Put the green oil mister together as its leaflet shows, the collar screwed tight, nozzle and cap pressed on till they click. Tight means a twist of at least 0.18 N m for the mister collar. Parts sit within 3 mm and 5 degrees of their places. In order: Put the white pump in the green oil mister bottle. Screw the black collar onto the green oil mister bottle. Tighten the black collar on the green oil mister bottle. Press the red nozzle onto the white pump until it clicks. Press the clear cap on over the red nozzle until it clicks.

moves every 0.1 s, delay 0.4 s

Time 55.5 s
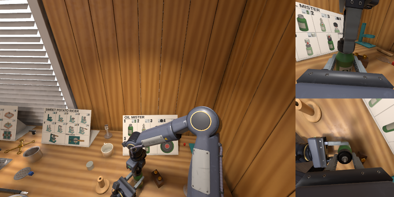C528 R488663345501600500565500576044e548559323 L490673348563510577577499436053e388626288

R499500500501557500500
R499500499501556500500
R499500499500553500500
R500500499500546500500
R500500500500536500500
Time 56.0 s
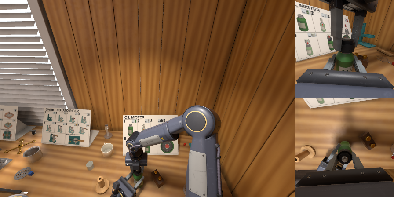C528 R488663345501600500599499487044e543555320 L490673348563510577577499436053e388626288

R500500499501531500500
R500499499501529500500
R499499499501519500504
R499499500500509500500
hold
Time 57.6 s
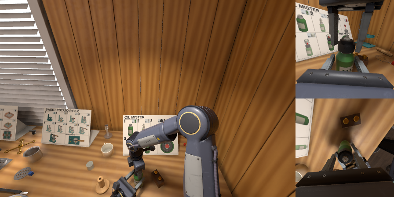C528 R487663345500600499541499409055e537552315 L490673348564510577577500436069e388626288

R500485499 L492498489
R500472499500500500480 L484497479500500500489
R501467499 L478496472e481491480
R505474502501499500500 L477495473e481488479
R519485512502495499500 L470491481497497501500e479480474
R534495520502491498500 L462487491494493502500e479469471
R546500526503488498500 L454484501492490503500e484456471
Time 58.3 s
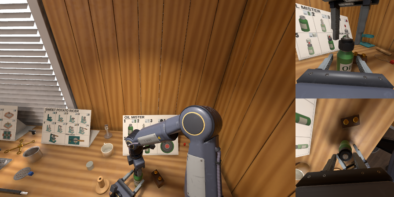C528 R488658345500600499542499409054e539550312 L487673344563510577577500436074e385625285

R551503528504487498500 L450484507490488503500e490447472
R553505528504486497500 L451486512488487503500
R554505528504486497500 L452488515488486503500
R555506527505485497500 L453492518488486504500
R554506526505485497500 L454495518488486504500
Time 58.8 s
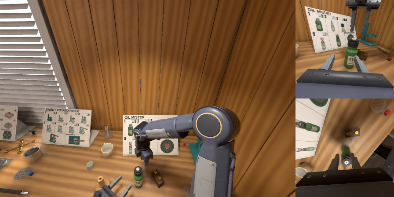C528 R497651351502600502549501413034e547549308 L472669337558516580581498441063e375612272

R553507526505485497500 L456499518487486504500
R554508527505485497500 L456502518487486504500
R553508526505484497500 L458505519488486504500
R553510527505483497500 L457508519488485504500
R551512529505483497500 L458511518487485504500
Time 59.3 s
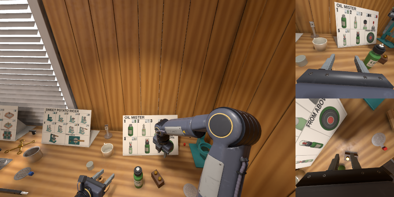C528 R527655367505599511572504430034e556549306 L445663345535538586593493465063e377588262

R549514531505483497500 L458514517487486504500e533480521
R545517533505483497500 L459516516488487504500
R541520535505482496500e526527521 L462516513489488504500
R536524540506481496500e529534524 L471513509491491503500
R530527541506482497500e530540524 L483507505495494502500
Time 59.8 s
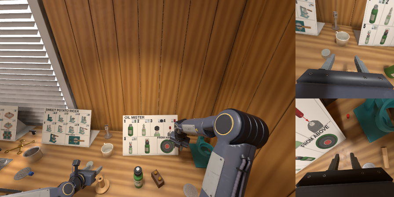C528 R551659379505598519587505451034e563553309 L425666354513556582599494488063e389573265

R521528541505484497500e524543525 L491503501
R514526537505487498500
R506519527504491498500
R502509514502495499500 L500500498
R499502505
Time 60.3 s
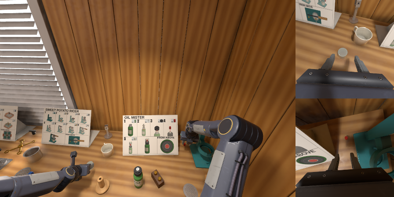C528 R574672400503596529599502484034e576568320 L406674362494571570600500509063e401569275

R499500501501499500500
hold
hold
hold
hold
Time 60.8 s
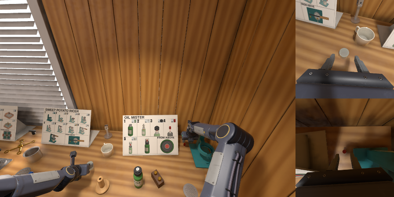C528 R579680412500594534600500498034e581581327 L405674362493571570599500510063e402569275

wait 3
R499498498 L499499498
hold
R499498499
hold
hold
R499505501500498500500 L498507504
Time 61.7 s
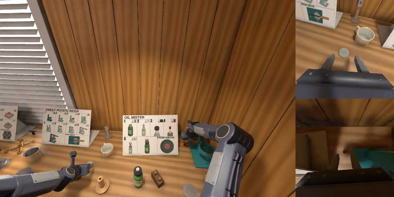C528 R578680412500594534600500498034e581581327 L405674362493571570599500510063e402569275

R499511504500496500500 L497516509
R500516507500496500500 L496522513
R500516508500497500500 L497521515
R500515506 L498519514500500500500
R499513505 L498517512
R499510504 L498514510
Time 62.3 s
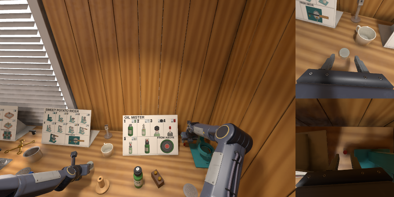C528 R578683413499594534600500501034e582583328 L405677364493571570599500510063e401572277

R499507503 L498510507
R500503501 L499505504
R500502499
R500500499
hold
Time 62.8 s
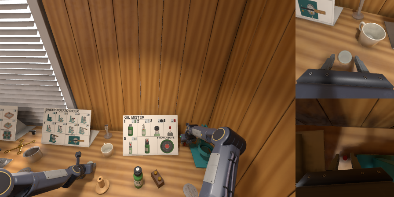C528 R578690417498594534600500504034e582591332 L404687371493572569599500510063e400582284

R499498499500500499466 L499500499500500500467
hold
hold
hold
hold
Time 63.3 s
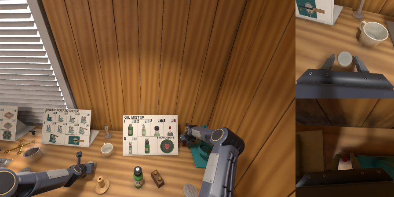C528 R578692417498594534600500504034e582592332 L404689372493571570599500510063e400583285

R500499499
hold
hold
R500488498 L500487499
R500477497501498500500 L502474497
R499470492501493500500 L511463492500503500500
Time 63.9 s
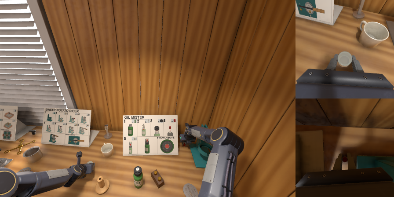C528 R578692418499594534600499504015e582592333 L404689372493572569599500510042e400583286

R497472485500487501500 L521461485500507500500
R495472480500483500500 L530462480500511500500
R493473476500481500500 L535466476500513500500
R487473472500480500500 L538469474500514500500
R483473470499480500500e512484475 L540470473500515499500
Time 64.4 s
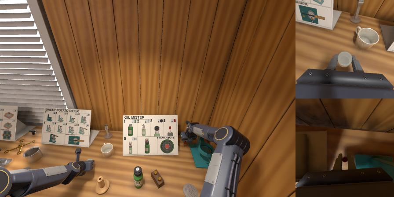C528 R578683416497594534599499510015e583587329 L407678370495572570600500507042e403576282

R475473467499480500500 L541470472500515499500
R469475465500481500500 L540472472500515500500
R461478464500483501500 L540472473500515500500
R457481464499486501500 L540473472500516500500
R453484465499488500500 L540473472500516499500
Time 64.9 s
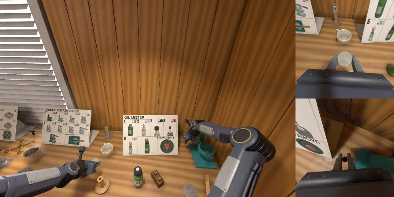C528 R572670403486594531590499543015e589578317 L425662358511571569599500484042e405562269

R451487467500490500500 L537476474500514499500
R449489469500492500500 L528482480500510500500
R449490470500494500500 L519488486500507500500
R449491472500495500500 L509494493
R449492472499495501500
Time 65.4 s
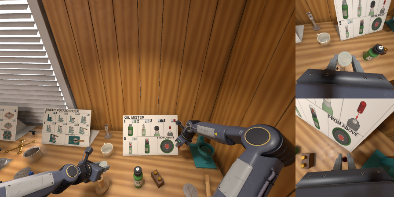C528 R551660386478594526576499565015e587566307 L445648345529571564591500458042e408552255

R449491472500496501500
R449490470500497500500
R450488469500498500500
R452487469
R457486470
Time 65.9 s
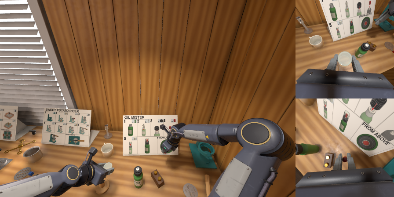C528 R525656372476594523569500572015e578558304 L453644340534571561587500451042e410549250

R462486471
R476489480
R487493488
R495496495
hold
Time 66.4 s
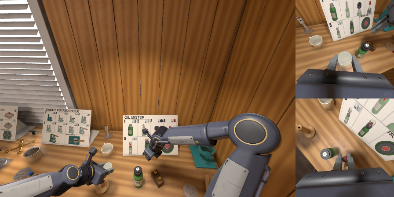C528 R501650357475594523567499574015e569553304 L453644340534571561587500451042e410549250

hold
hold
hold
hold
hold
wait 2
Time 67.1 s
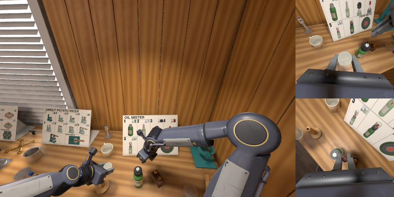C528 R496647353475594523567500574015e567551303 L452644340534571561587500451042e410549250

R501500499
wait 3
R491500493
R483501488
R478501485
R479502486
R486506490
R494509494
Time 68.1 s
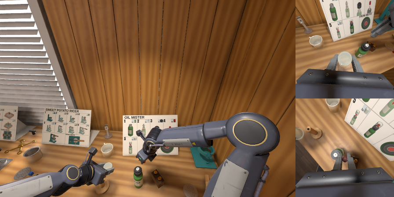C528 R494648352475594523567500574015e566551304 L452644340534571561587500451042e410549250

R499509498
R500507499
R500506499
R500505499
R501504499
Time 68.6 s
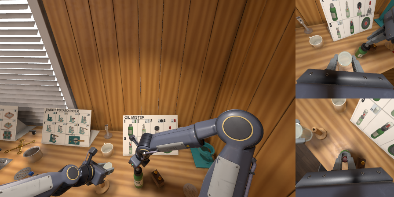C528 R487651347475594523567500574015e562552309 L453644340534571561587500451042e410549250

R501503499
R501503499
hold
hold
hold
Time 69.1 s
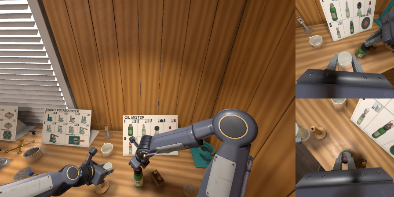C528 R486653347475594523567500574015e561553311 L453644340534571561587500451042e410550250

R501504499
R501506499
R501507499
R501507499
hold
hold
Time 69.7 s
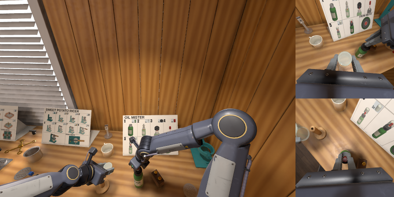C527 R486654347475594523567500574015e561554311 L452644340534571561587500451042e410550250

R501503499499500500515
R501501499
R501500499
hold
hold
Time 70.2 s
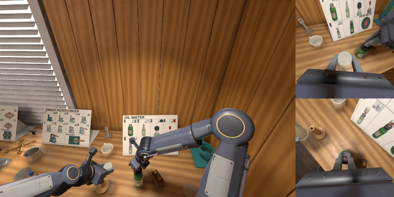C527 R486655348475594523567500574015e561554312 L452644340534571561587500451042e410550251

hold
hold
hold
R504486496 L510498500
R507474493 L522496501500501500500
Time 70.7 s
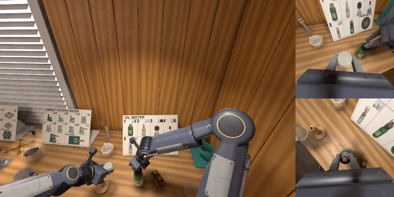C528 R486655347475594523567500574030e561554312 L453644340534571561587500451042e410550250

R510471494502502501500 L533494502
R510478499503504502500 L537494503
R511485507506508504500 L531495503
R514490514509512506500 L522496502
R519493518511514507500 L511497500
R523494522512515508500
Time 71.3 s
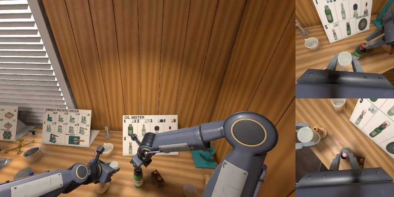C528 R489646346474593525568500573030e564550303 L462642341535571561587500450042e416548252

R528493525512515508500
R532492526511515508500
R538490528511515507500
R542488528511514507500
R536489520508510505500
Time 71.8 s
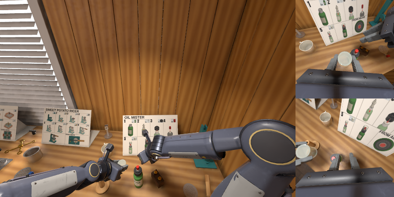C528 R498642355472584546583497556030e564545290 L470641342535571561587500450042e424546255

R526492512505507503500
R513495505503503502500
hold
hold
hold
